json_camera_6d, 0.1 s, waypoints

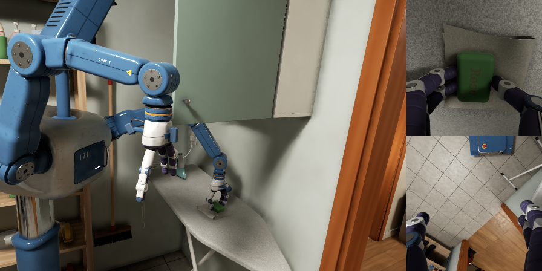R -109 106 644, -7 96 26, 29 -23 93, 126, tips 0 -75 146, 12 74 147, -12 74 147. L 66 349 1374, -7 96 25, -77 11 -63, 45, tips 0 32 145, 12 -30 147, -12 -31 146. Camera 1601, 7 -96 -26
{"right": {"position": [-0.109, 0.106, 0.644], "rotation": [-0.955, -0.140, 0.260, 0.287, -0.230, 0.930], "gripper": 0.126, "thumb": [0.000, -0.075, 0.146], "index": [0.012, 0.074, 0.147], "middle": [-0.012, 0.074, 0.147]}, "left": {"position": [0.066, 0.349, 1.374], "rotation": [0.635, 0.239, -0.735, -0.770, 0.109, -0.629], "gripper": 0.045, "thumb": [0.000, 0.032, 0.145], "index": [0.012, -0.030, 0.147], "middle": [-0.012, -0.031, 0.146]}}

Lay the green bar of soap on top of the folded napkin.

{"right": {"position": [-0.109, 0.106, 0.644], "rotation": [-0.956, -0.138, 0.260, 0.287, -0.230, 0.930], "gripper": 0.126, "thumb": [0.000, -0.075, 0.146], "index": [0.012, 0.074, 0.147], "middle": [-0.012, 0.074, 0.147]}, "left": {"position": [0.062, 0.351, 1.379], "rotation": [0.637, 0.245, -0.731, -0.767, 0.112, -0.631], "gripper": 0.031, "thumb": [0.000, 0.020, 0.143], "index": [0.012, -0.022, 0.145], "middle": [-0.012, -0.023, 0.145]}}
